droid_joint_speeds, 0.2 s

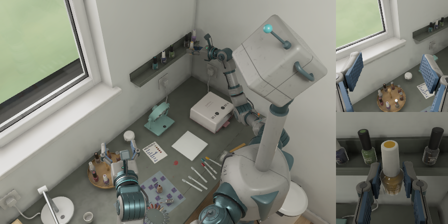R joints 47 36 17 89 -138 68 -14, 660 -537 384, 97 -1 -26, -2 -100 -1, 29. L joints 62 75 7 123 -78 66 7, 388 301 634, 79 -60 -9, -61 -78 -17, 79. Torso joints 314. Base. Camera -65 640 1402, 40 -53 -75, -80 -60 0

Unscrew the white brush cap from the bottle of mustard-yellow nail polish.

[-0.35, 0.05, 0.27, 0.36, 0.83, 0.33, -0.39, 1.00, 0.64, -0.63, -0.92, -0.43, 0.17, 0.10, -1.03, 0.22, -0.003, 0.000, 0.000, 0.00]
